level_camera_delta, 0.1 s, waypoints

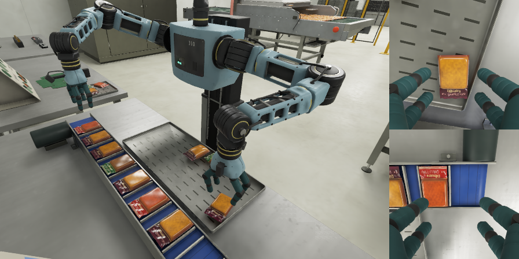R -437 375 786, 0 100 0, -65 0 76, 63, tips 19 -40 131, 19 40 131, -19 40 131, -19 -39 131. L 88 478 433, 1 100 0, 80 -1 -60, 58, tips 19 37 131, 19 -37 131, -19 -37 131, -19 37 131. Base. Camera 1388, 0 54 84, 100 -1 0

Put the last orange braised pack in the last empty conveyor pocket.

R499500501500499500501t500500500i500501500m500501500r500499500 L501502501501501500499t500500500i500500500m500500500r500500500 B500500500
